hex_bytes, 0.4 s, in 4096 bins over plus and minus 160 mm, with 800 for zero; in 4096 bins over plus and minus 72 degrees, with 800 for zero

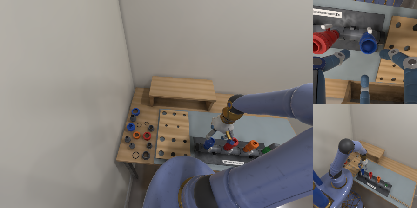R 301 643 309, 0 100 2, -87 -1 49, 63, tips 0 -39 147, 34 20 146, -34 20 147. Base. Camera 842, 0 79 62, 100 0 0

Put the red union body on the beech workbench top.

6FC40275A8047FD88E8E1800800800800800800800800800800800800
